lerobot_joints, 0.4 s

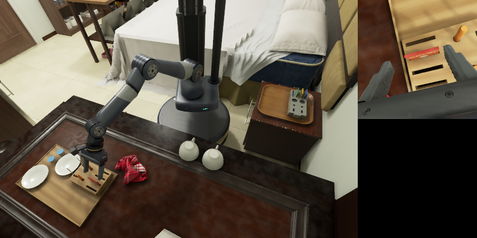R joints 37 63 44 14 40 -25, 675 -426 224, 53 -21 -82, -36 -93 0, 76. Torso joints 165. Base. Camera 1010 52 996, -65 -11 -75, -8 99 -8
{"j1.pos": 37.4, "j2.pos": 62.9, "j3.pos": 43.7, "j4.pos": 14.3, "j5.pos": 40.4, "j6.pos": -24.6, "grip.pos": 69, "t1.pos": 165.0, "forward.pos": 0.0, "left.pos": 0.0, "turn_left.pos": 0.0}

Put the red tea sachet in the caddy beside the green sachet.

{"j1.pos": 37.5, "j2.pos": 67.0, "j3.pos": 39.0, "j4.pos": 13.8, "j5.pos": 41.0, "j6.pos": -23.8, "grip.pos": 69, "t1.pos": 164.9, "forward.pos": -0.1, "left.pos": -0.1, "turn_left.pos": 0.0}
